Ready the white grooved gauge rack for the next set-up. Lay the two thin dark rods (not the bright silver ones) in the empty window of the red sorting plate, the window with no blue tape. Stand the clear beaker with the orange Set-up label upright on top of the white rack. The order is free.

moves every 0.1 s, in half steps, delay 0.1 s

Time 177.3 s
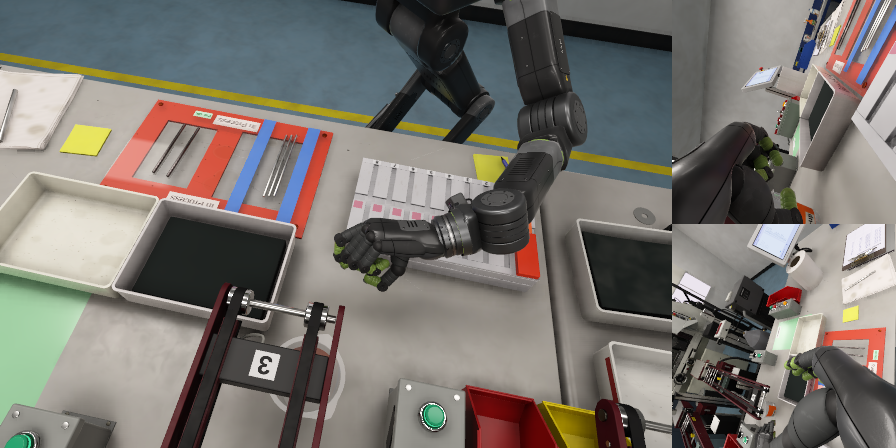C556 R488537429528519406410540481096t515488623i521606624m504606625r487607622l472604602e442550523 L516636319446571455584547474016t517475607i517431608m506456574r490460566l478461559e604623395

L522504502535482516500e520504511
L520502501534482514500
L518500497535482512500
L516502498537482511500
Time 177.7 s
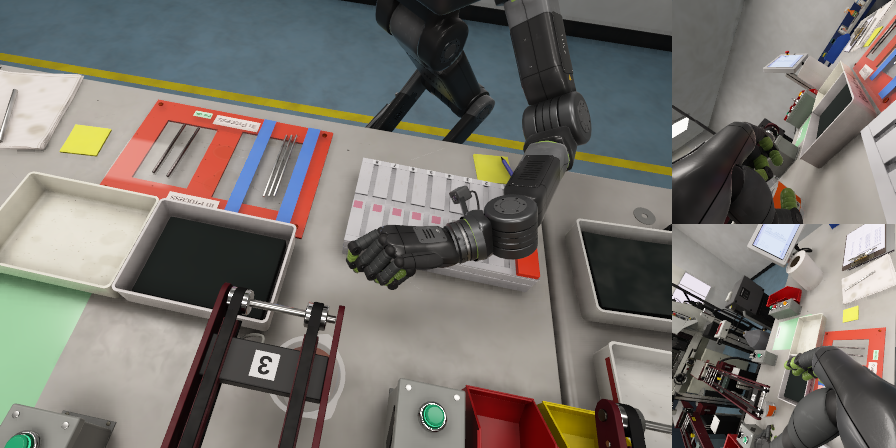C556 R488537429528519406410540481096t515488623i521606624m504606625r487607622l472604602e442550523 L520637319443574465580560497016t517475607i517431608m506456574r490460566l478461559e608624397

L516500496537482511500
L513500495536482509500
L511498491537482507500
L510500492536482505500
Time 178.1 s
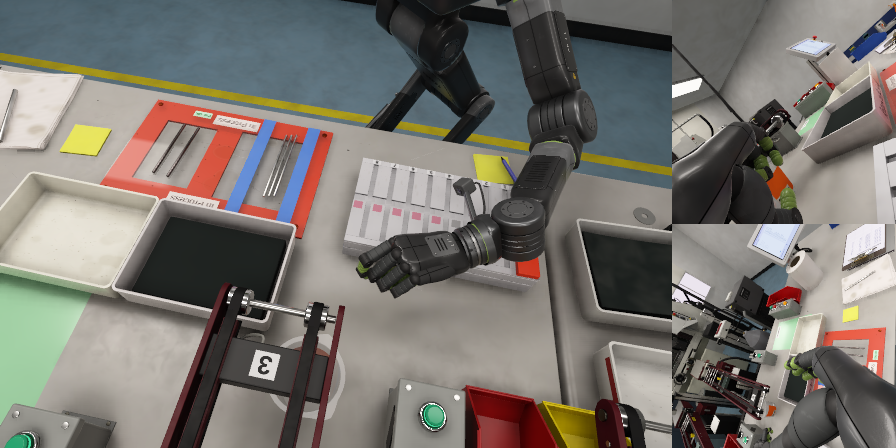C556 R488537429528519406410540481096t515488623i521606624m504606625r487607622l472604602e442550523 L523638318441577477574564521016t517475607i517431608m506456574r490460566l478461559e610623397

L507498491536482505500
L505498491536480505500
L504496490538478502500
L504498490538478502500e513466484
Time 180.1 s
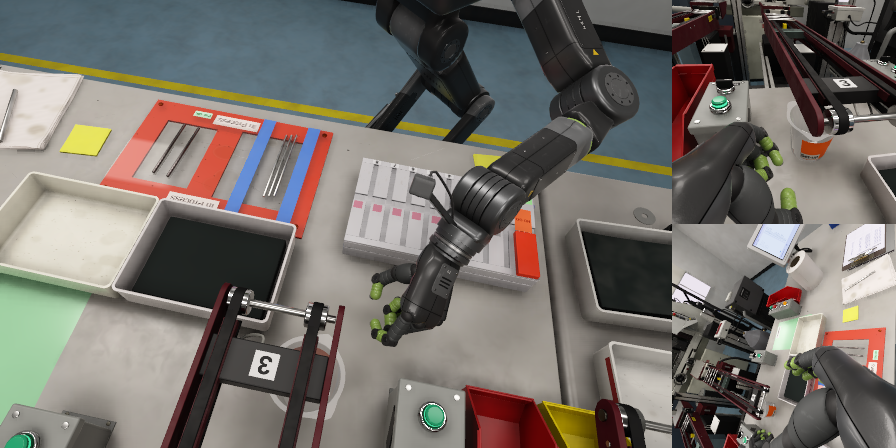C556 R488537429528519406410540482096t515488623i521606624m504606625r487607622l472604602e442550523 L522638306438578499498499600016t517475607i517431608m506456574r490460566l478461559e608604386

L490498496501458508500
L492500497497460510500
L490502497496460510500
L491504499492460512500
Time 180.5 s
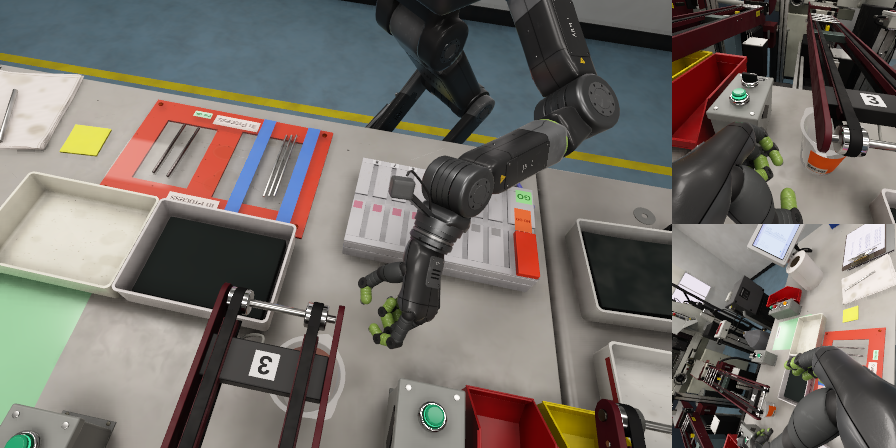C556 R488537429528519406410540481096t515488623i521606624m504606625r487607622l472604602e442550523 L520638304437576483471497596016t517475607i517431608m506456574r490460566l478461559e604609387

L489502500489462515500
L492504501487464516500
L492506501485464517500
L490506502481466518500e467538515
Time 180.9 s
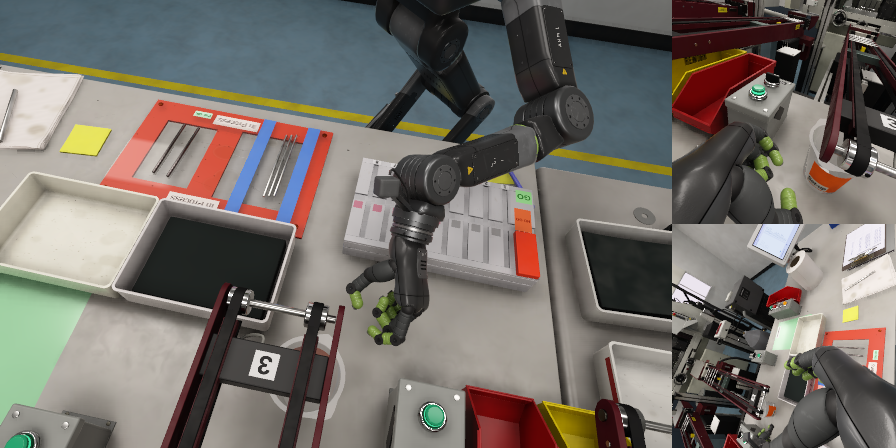C556 R488537429528519406410541481096t515488623i521606624m504606625r487607622l472604602e442550523 L518639303437567460445499584016t517475607i517431608m506456574r490460566l478461559e597619390

L490508502480468521500
L492506501479470522500
L492506501480474519500
L493504503481478516500
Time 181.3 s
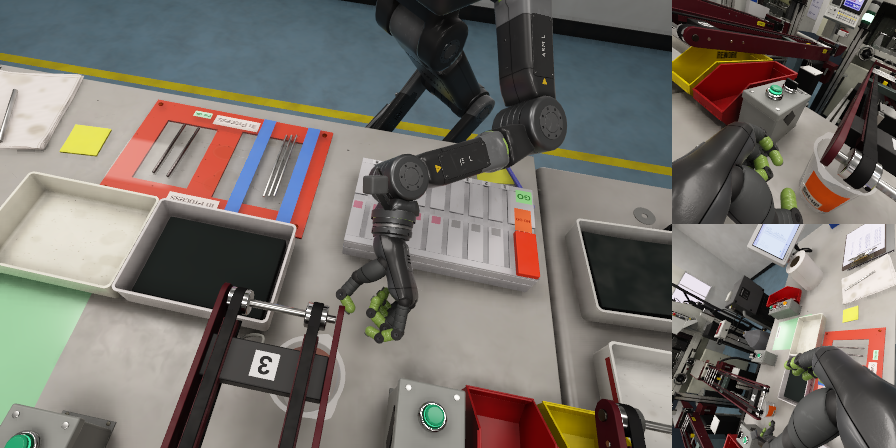C556 R488537429528519406410541481096t515488623i521606624m504606625r487607622l472604602e442550523 L516640302440552439429500570016t517475607i517431608m506456574r490460566l478461559e590626394

L494504502486484512500
L497502503490490508500
L501498502495496504500
hold
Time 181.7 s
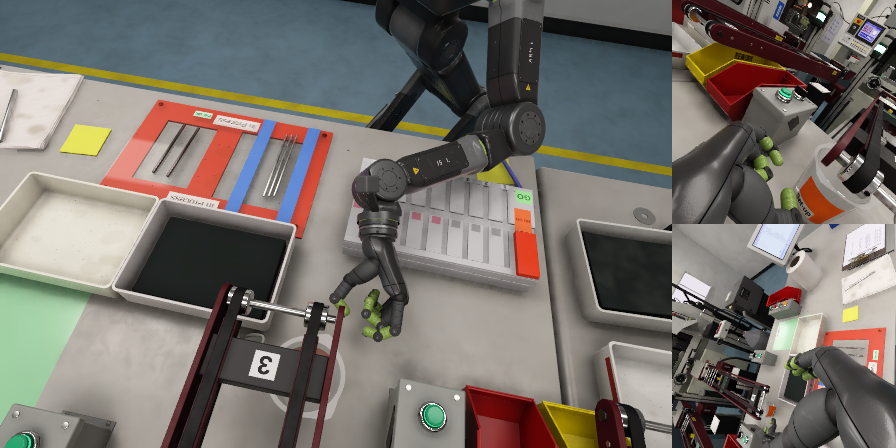C556 R488537429528519406410541481096t515488623i521606624m504606625r487607622l472604602e442550523 L515641301443542429422500563016t517475607i517431608m506456574r490460566l478461559e586629396

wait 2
L499498503
Lt500500501i500499502m500500501
Lt501506508i499491510m499499511r500500503l501500501
Lt501519517i500478517m498491532r499499525l501502514
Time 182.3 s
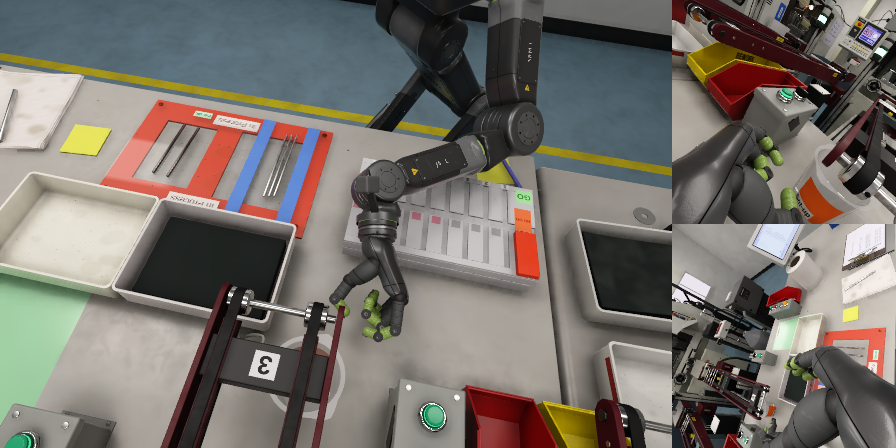C556 R488537429528519406410540481096t515488623i521606624m504606625r487607622l472604602e442550523 L515641301443541429422500563017t517475607i517430610m506456575r490460566l479461559e586629396

Lt500530515i502471513m498463546r497473551l499490538
Lt500529507i504477505m498441536r495444550l494460546
Lt498518500i504489500m500449516r498438526l491439528
Lt498508499i502494499m500473502r500460504l495450505
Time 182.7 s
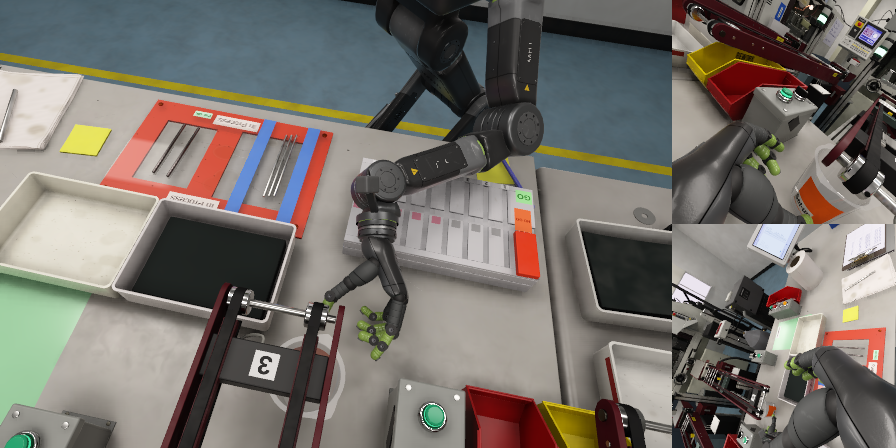C556 R488537429528519406410541481096t515488623i521606624m504606625r487607622l472604602e442550523 L515641301443541429422500563078t517504624i519400625m504422623r487435618l477450599e586629396

Lt498503499m500491499r502483498l499472493
Lm500497500
Ll500495497
hold
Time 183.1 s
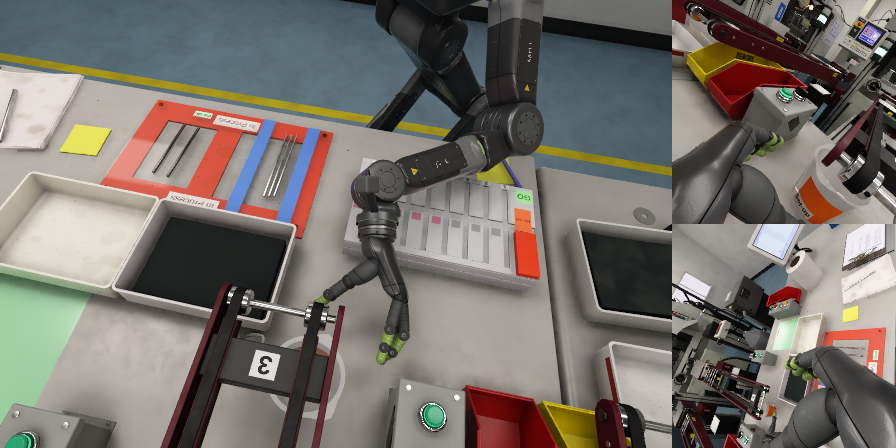C556 R488537429528519406410541481096t515488623i521606624m504606625r487607622l472604602e442550523 L515641301443541429422500563096t515512623i521394624m504394625r488394622l472398603e586629396

hold
Ll500501501
hold
Ll500500501
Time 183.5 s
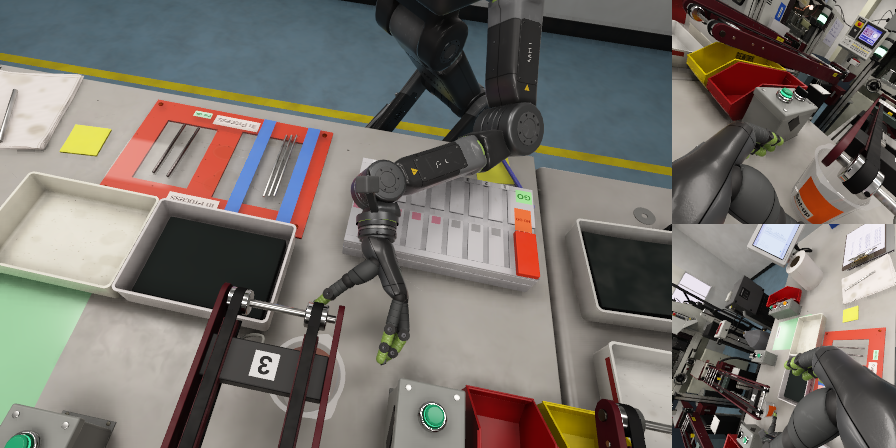C556 R488537429528519406410541481096t515488623i521606624m504606625r487607622l472604602e442550523 L515641301443541429422500563096t515512623i521394624m504393625r488394622l472396602e586629396

Ll500499499
hold
hold
hold
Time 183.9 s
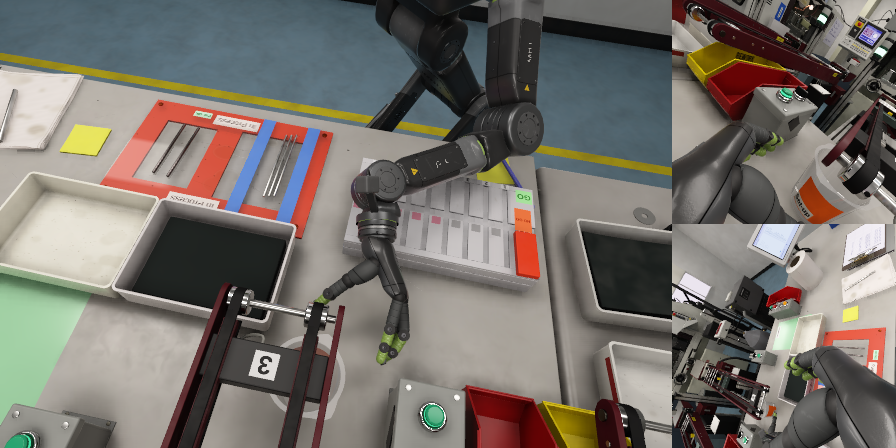C556 R488537429528519406410541481096t515488623i521606624m504606625r487607622l472604602e442550523 L515641301443541429422500563096t515512623i521394624m504393625r488394622l473399604e586629396

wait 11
L497498497
L492502490
L482508481
L477514475
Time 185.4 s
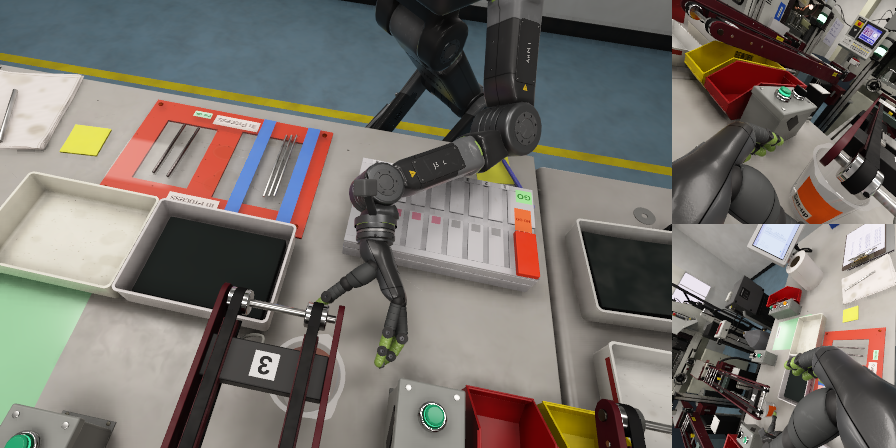C556 R488537429528519406410540481096t515488623i521606624m504606625r487607622l472604602e442550523 L514642299443541429422500563096t515512623i521394624m504393625r488394622l473399604e584629396

L472516468
L469516465
L470510469
L474508472
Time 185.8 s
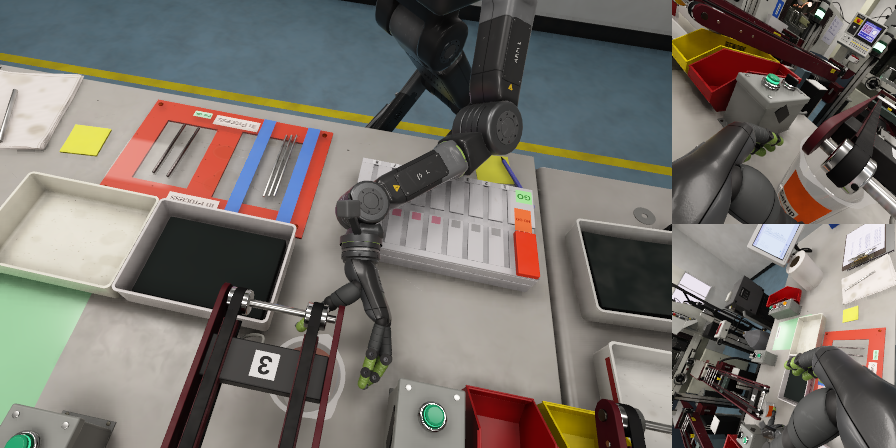C556 R488537429528519406410541482096t515488623i521606624m504606625r487607622l472604602e442550523 L508646293443541429422500563096t515512623i521394624m504393625r488394622l473398604e576628395

L479502474
L480502478
L484498483500498500500
L487500484
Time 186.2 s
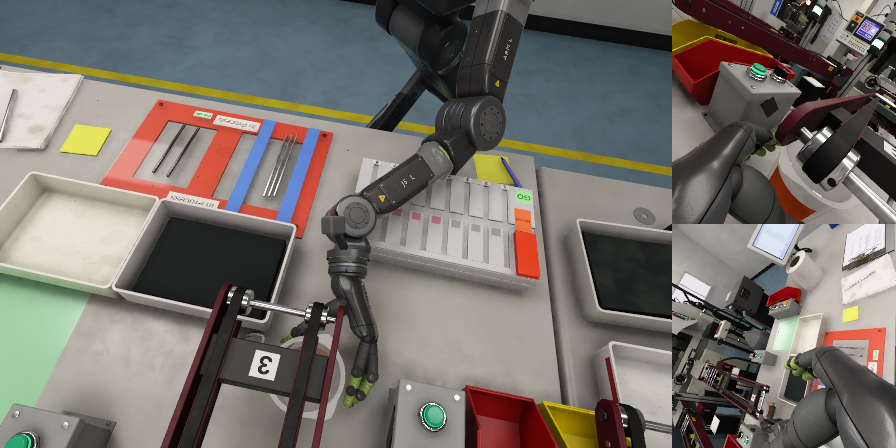C556 R488537429528519406410541482096t515488623i521606624m504606625r487607622l472604602e442550523 L504647287443541429422500563096t515512623i521394624m504393625r488394622l473398604e565624394

L489496489
L493498494
L497496499
hold
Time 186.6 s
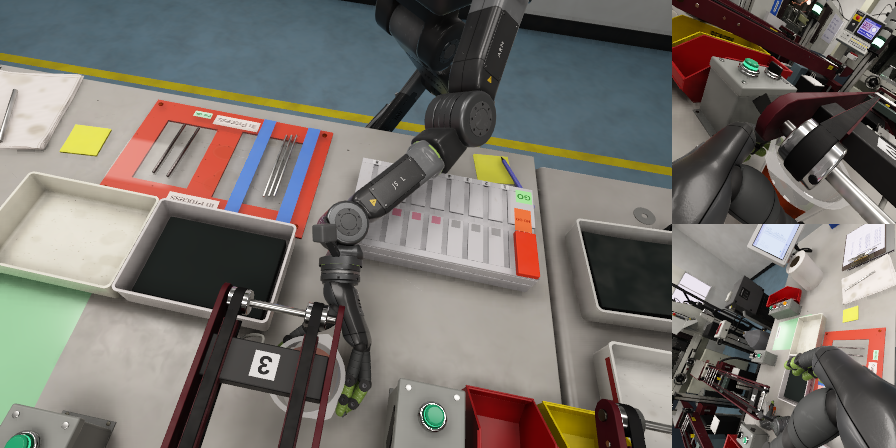C556 R488537429528519406410541482096t515488623i521606624m504606625r487607622l472604602e442550523 L502647285443541429422500562096t515512623i521394624m504393625r488394622l473398604e561622393

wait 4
L503496503
L504496505
hold
hold
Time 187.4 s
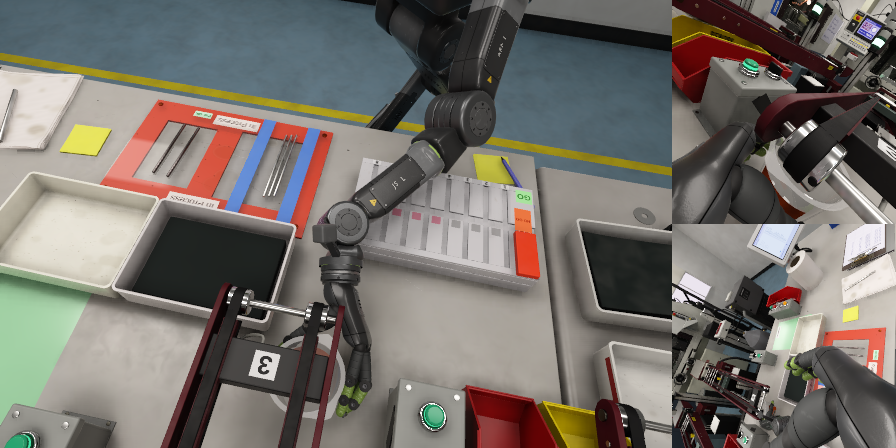C556 R488537429528519406410541481096t515488623i521606624m504606625r487607622l472604602e442550523 L502647285443541429422500562096t515512623i521394624m504393625r488394622l472398603e561622393

hold
L499494503
hold
hold
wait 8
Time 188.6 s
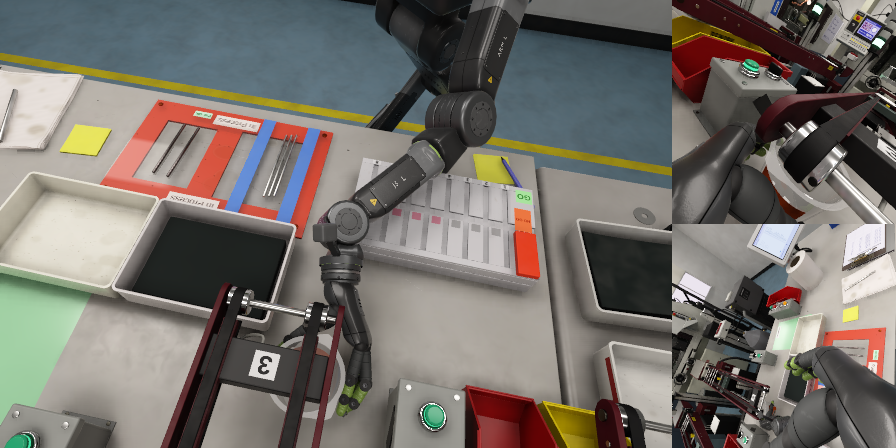C556 R488537429528519406410541481096t515488623i521606624m504606625r487607622l472604602e442550523 L502647285443541429422500562096t515512623i521394624m504393625r488394622l472397603e561622393

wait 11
L500496500t500490502i500508501m500505500r500504500l500504502
L497496499498500501500t500484502i500513501m500510500r500510500l500508504
L497496499t500484501i500514500m500512500r500511500l500510505
L498496501t500489500i500511500m500512500r500511500l500505502
L498496501t500499500i500502500m500500501l500502501
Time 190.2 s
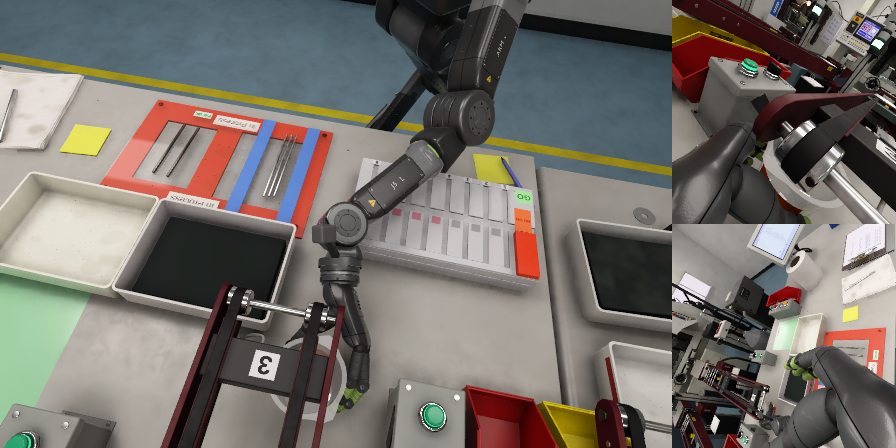C556 R488537429528519406410541481096t515488623i521606624m504606625r487607622l472604602e442550523 L502647284443541428422500562080t515500624i521405625m504405625r488404622l472407608e561622393

Lt500495501i500504501m500498500
Lt501490501i500506501m500499500
Lt501487501i500507501
Li500508501
L501496504t500488500i500510501m500502500r500502500l500502501
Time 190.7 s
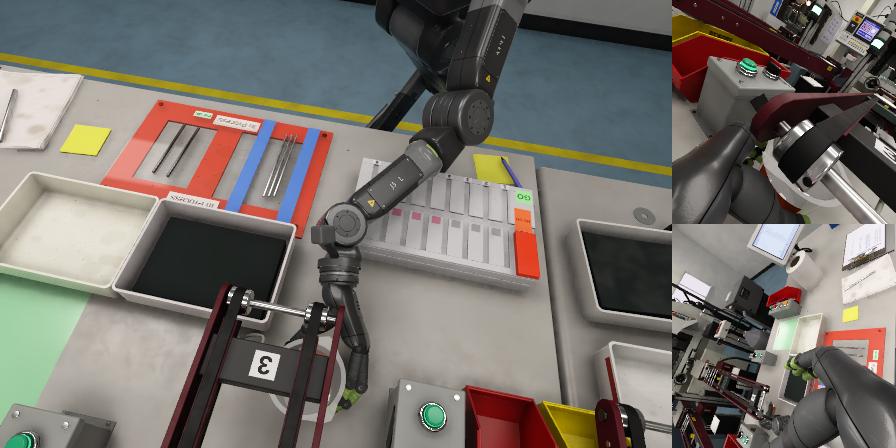C556 R488537429528519406410541481096t515488623i521606624m504606625r487607622l472604602e442550523 L502647284443541428422500562078t515498625i521405625m504405626r488409622l473408608e560621393

Lt500489500
L504494505r500501500
L506492510
L510488515
L515488522e539514500
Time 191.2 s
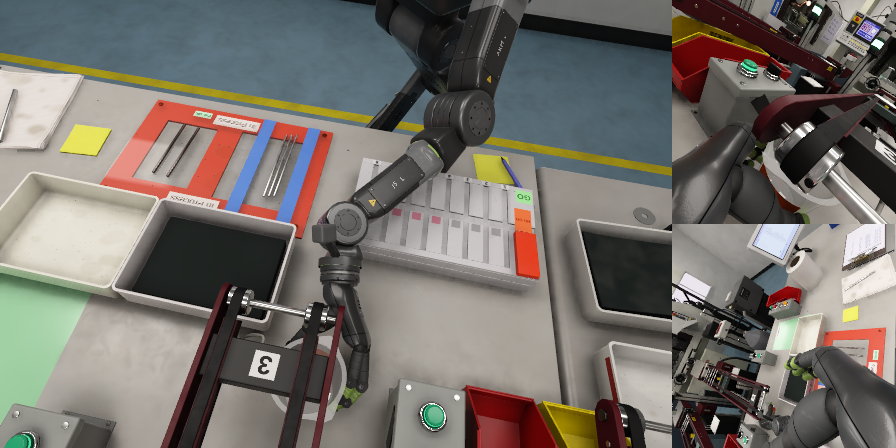C556 R488537429528519406410541481096t515488623i521606624m504606625r487607622l472604602e442550523 L502647285443541428422500562076t515497625i521406625m504406625r488409622l472410609e563623393

L519488527e545516499
L519492531e545518504
L518492529e537516507
L513492523
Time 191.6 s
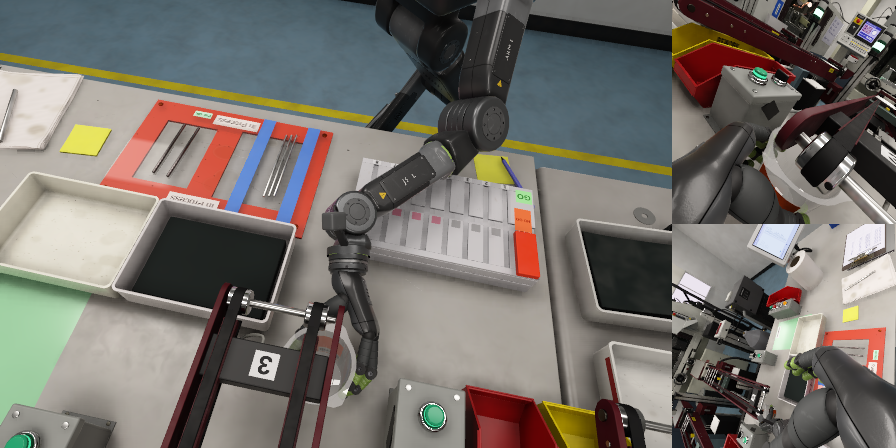C556 R488537429528519406410540481096t515488623i521606624m504606625r487607622l472604602e442550523 L505645289443541428422500562076t515497625i521406625m504406625r488409622l472410609e569625393

L510494515t502490501i499510501r500502500
hold
hold
hold
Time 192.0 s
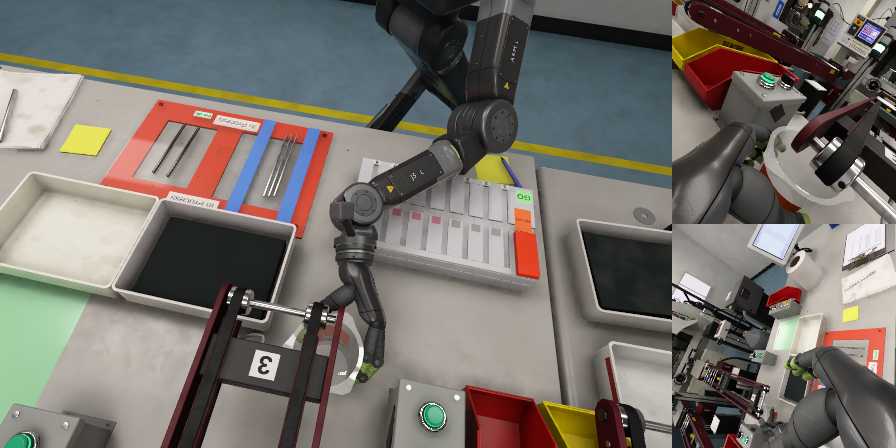C556 R488537429528519406410540481096t515488623i521606624m504606625r487607622l472604602e442550523 L507645292443541428422500562076t516497625i521406625m504407626r488410622l472410609e573627394

L502496510
L506496519502500499500
L509494533504500499500
L513492542505502496500
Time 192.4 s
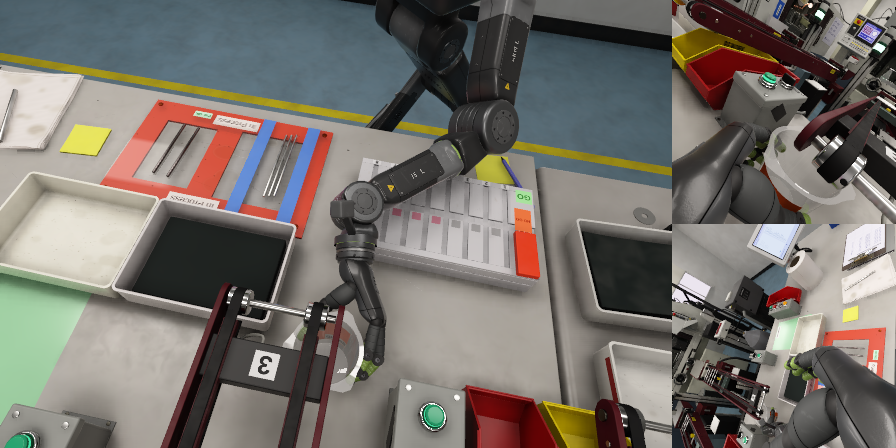C556 R488537429528519406410541482096t515488623i521606624m504606625r487607622l472604602e442550523 L508645294443541428422500562076t516497625i520406625m504407626r488410622l472410609e574628394

L515494554507502495500
L517494564507500495500
L517490569507500495500
L518486571506500493500t500489500e542508509
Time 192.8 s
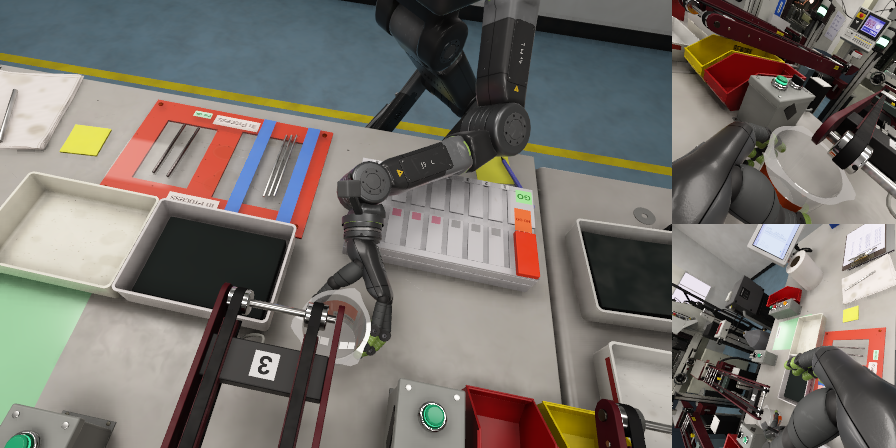C556 R488537429528519406410540481096t515488623i521606624m504606625r487607622l472604602e442550523 L511644305444546431422500562076t516497625i520406625m504407626r488410622l472410609e584631397

L520480570505502496500e545502505
L519474568503504497500
L519460559500512500500
L519448553499518503500
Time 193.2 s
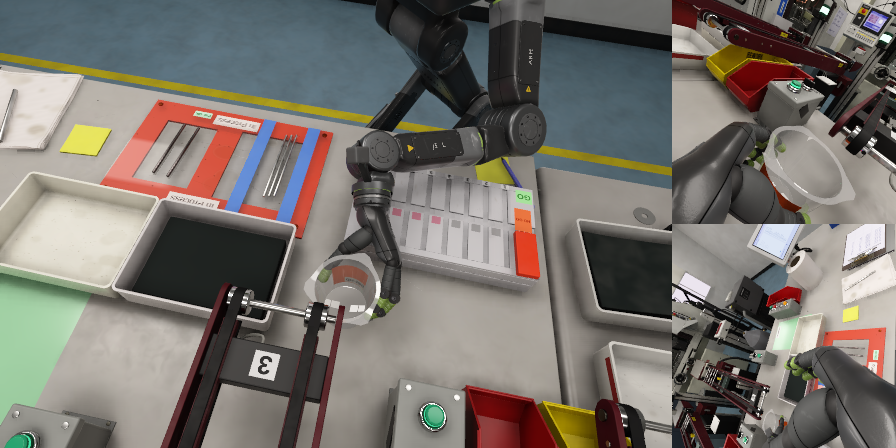C556 R488537429528519406410541481096t515488623i521606624m504606625r487607622l472604602e442550523 L515641318445550433423500564076t516497625i520406625m504407626r488410622l472410609e593632399

L525442546496526506500
L529446546494534507500
L536458552493538505500e618442504
L541472563496538506500e622434513
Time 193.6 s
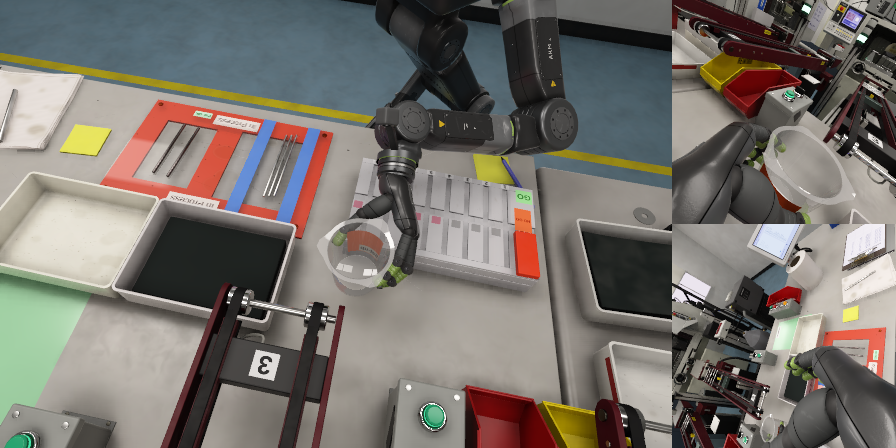C556 R488537429528519406410541481096t515488623i521606624m504606625r487607622l472604602e442550523 L519631328431546444436500577076t516497625i520406625m504407626r488410622l472410609e611625399

L544486573498538505500e615458540
L547496578498538505500e602494571
L550500577497536503500e594500583
L550502575496534501500
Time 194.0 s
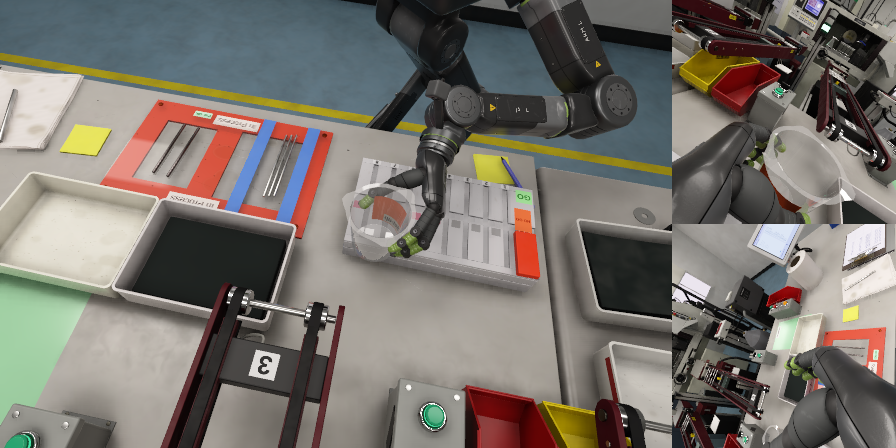C556 R488537429528519406410540481096t515488623i521606624m504606625r487607622l472604602e442550523 L526628340419543460455499589076t516497625i520406625m504407626r488410622l472410609e627620406

L542506561498528501500
L532512547499522503500
L518516529499514503500
L509520516500508500500
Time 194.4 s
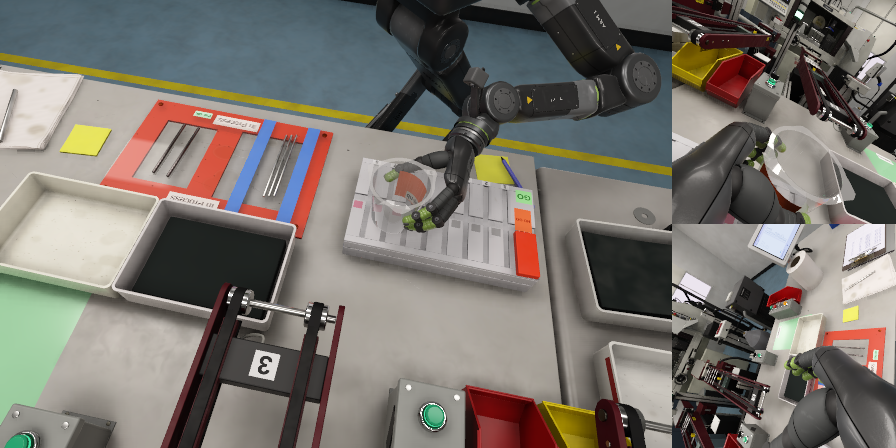C556 R488537429528519406410540481096t515488623i521606624m504606625r487607622l472604602e442550523 L535630354412541477475500597076t516497625i520406625m504407626r488410622l472410609e643617422

L500520506
L499520503
L498514501e500504504
L498508501e501500502
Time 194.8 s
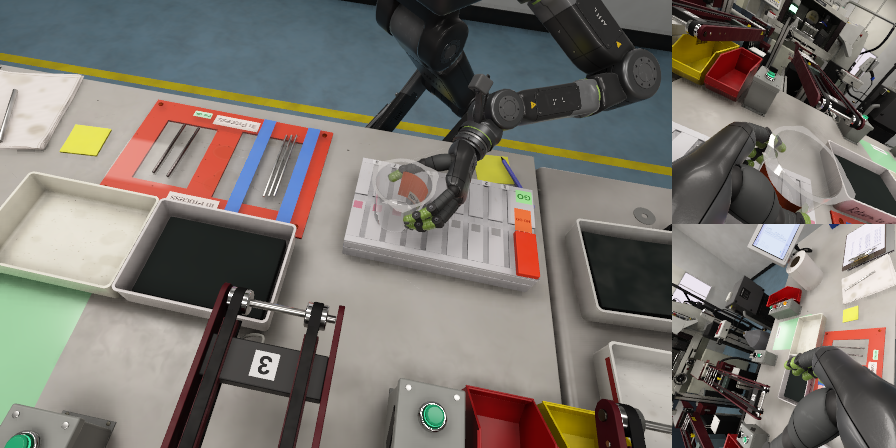C556 R488537429528519406410540481096t515488623i521606624m504606625r487607622l472604602e442550523 L536634355411541479477500597076t516497625i520406625m504407626r488410622l472410609e643619424

L498502501t499489500i500509501
hold
hold
hold
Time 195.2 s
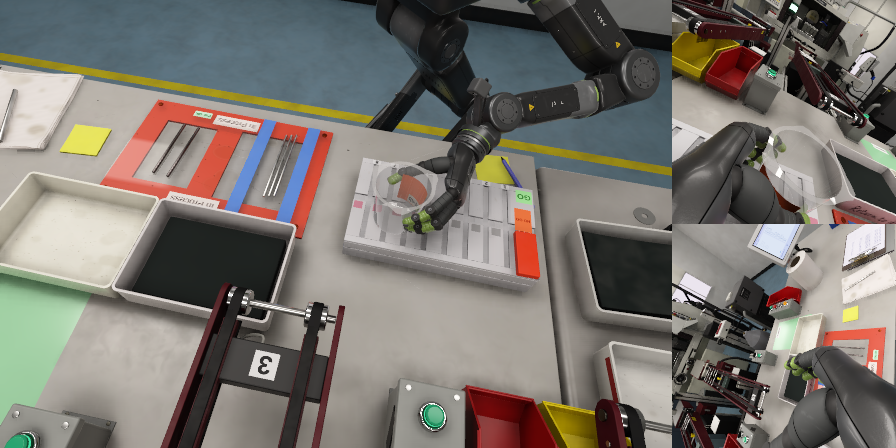C556 R488537429528519406410540481096t515488623i521606624m504606625r487607622l472604602e442550523 L536634355411541479477500597076t515497625i521406625m504407626r488410622l472410609e643618424

hold
L497500499
L496500500
L496500500
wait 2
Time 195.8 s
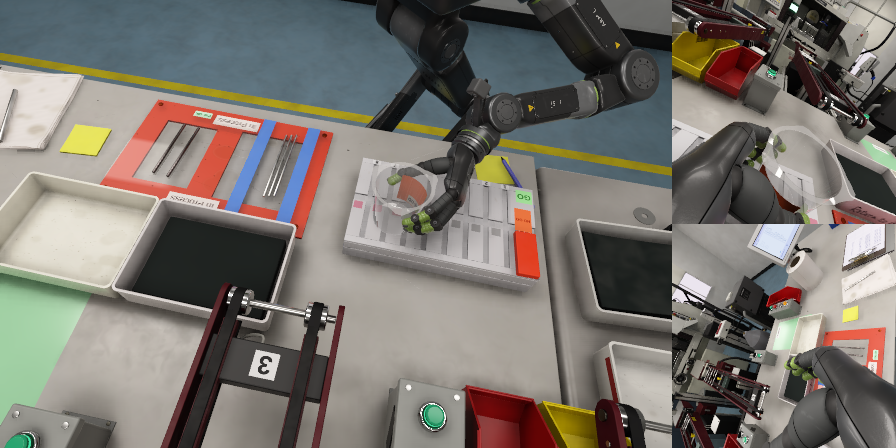C556 R488537429528519406410540481096t515488623i521606624m504606625r487607622l472604602e442550523 L536635355411541479477500597076t515497624i521406625m504407626r488410622l472410609e643619423

Lt500494500i500505500r500501500
Lt500499500i500501500r500501500
Lt500501500i500499500m500499500r500499500l500499500
Lt500501500i500498500m500498500r500498500l500498499
Lt500502500i500498500m500497500r500497500l500497499
Lt500502500i500498500m500497500r500497500
Lt500509500i500494500m500492500r500490500l499490496
Lt500512499i500494500m500490500r500486500l500492496
Li500495500l500492496
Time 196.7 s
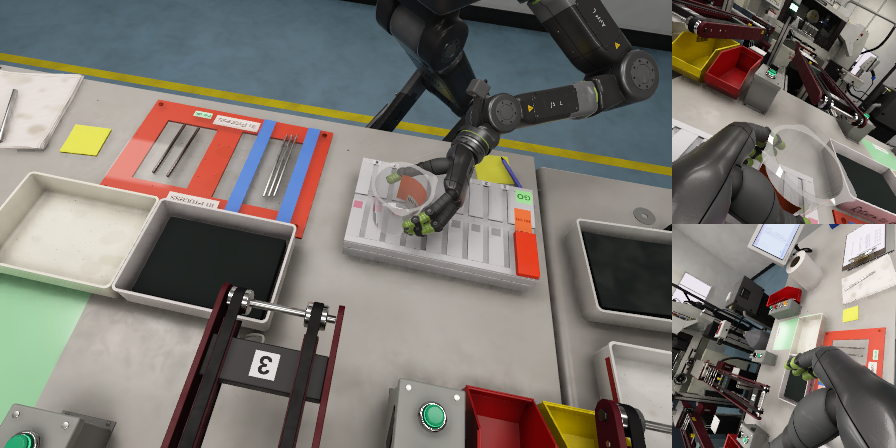C556 R488537429528519406410540481096t515488623i521606624m504606625r487607622l472604602e442550523 L536635355411541479477500597092t515506625i521399625m504400626r488401622l472403606e642619423

Li500497499l500493496
hold
hold
hold
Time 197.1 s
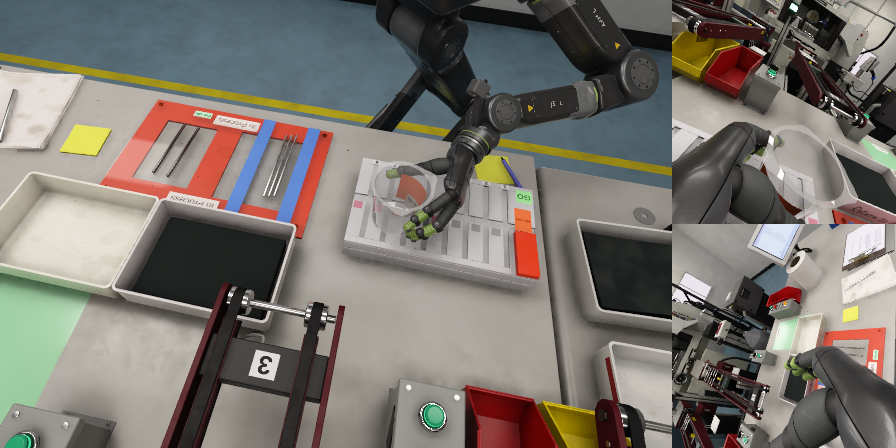C556 R488537429528519406410540481096t515488623i521606624m504606625r487607622l472604602e442550523 L536635355411541479477500597096t515512623i521397625m504394626r488393622l473398603e642619423

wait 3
L499498498
hold
L499498498
hold
L502496499
L505496502
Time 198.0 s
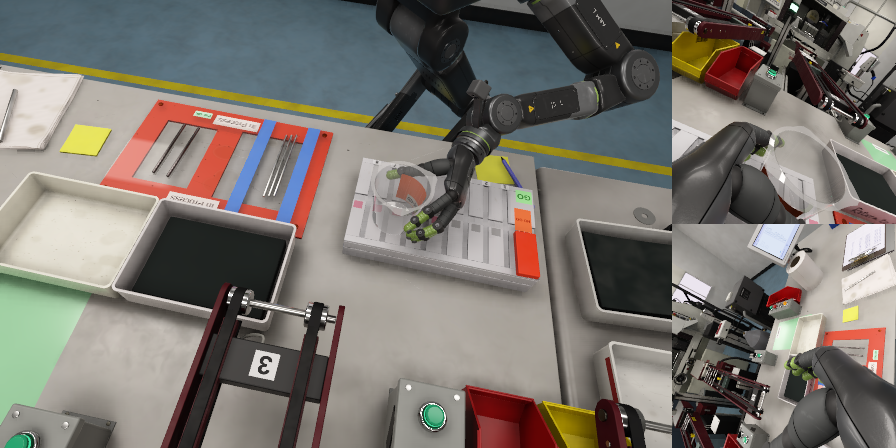C556 R488537429528519406410540481096t515488623i521606624m504606625r487607622l472604602e442550523 L536635354411541479477500597096t515512623i521397625m504394626r488393622l473398603e642618423

L512494504
L520494507
L532492509499500503500
L539490512499498503500
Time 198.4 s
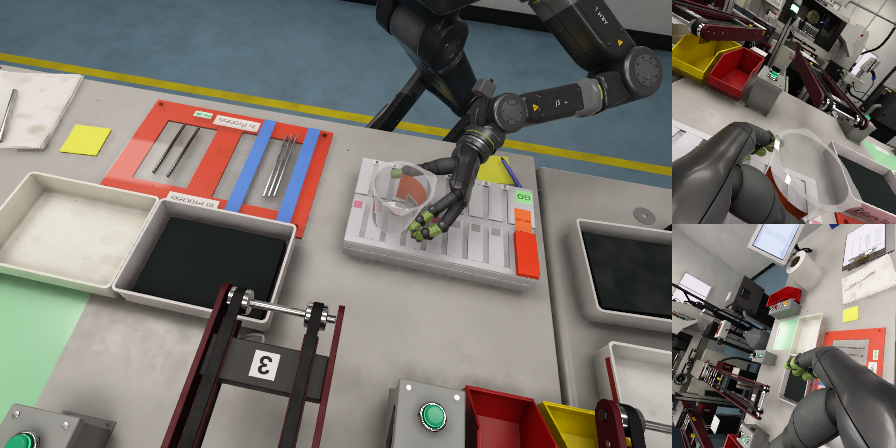C556 R488537429528519406410540481096t515488623i521606624m504606625r487607622l472604602e442550523 L539634355411541479477500597096t515512623i521397625m504394626r488393622l473398603e645617427

L547488515499496507500e527496556
L554486521496492512500e526506576
L560486525494488517500
L561484529493486520500
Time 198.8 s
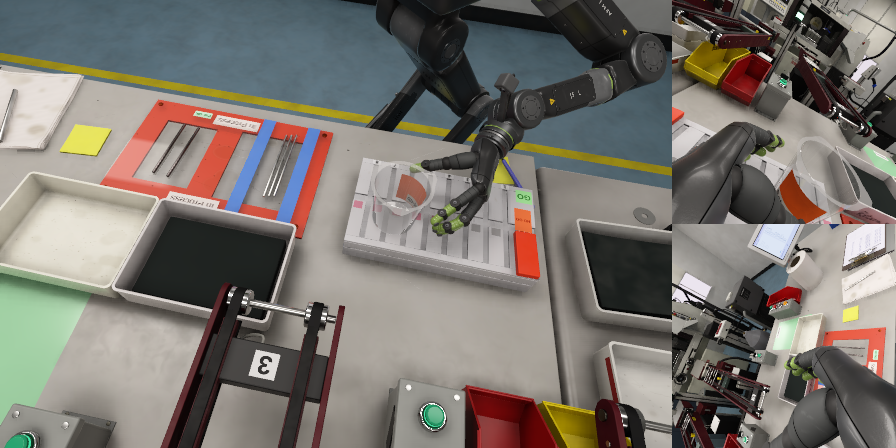C556 R488537429528519406410540481096t515488623i521606624m504606625r487607622l472604602e442550523 L547632357410537476474500597096t515512623i521397625m504394626r488393622l473398603e649617436

L555484525495488519500
L542488520495492515500
L526492511497494510500
hold
